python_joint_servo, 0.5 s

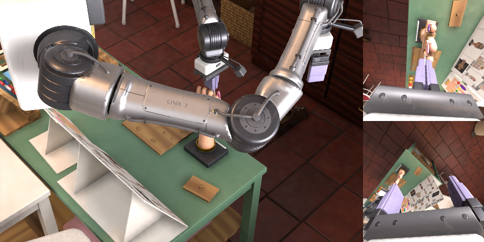R joints 75 21 -56 84 71 -115 54, 590 -122 560, 0 0 -100, 0 -100 0, 94. L joints 81 36 -116 114 69 -66 -151, 410 145 299, 0 0 -100, -83 -56 0, 1. Torso joints 621. Camera 157 -1083 1350, 9 71 -69, 99 -14 -2
right.servo_j([1.306, 0.369, -0.980, 1.460, 1.239, -2.015, 0.941])
right.gripper.move(0.094)
left.servo_j([1.416, 0.631, -2.021, 1.998, 1.202, -1.146, -2.635])
left.gripper.move(0.001)
torso.move(0.621)

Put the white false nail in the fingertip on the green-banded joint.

left.servo_j([1.412, 0.629, -2.022, 1.996, 1.198, -1.145, -2.634])
left.gripper.move(0.000)
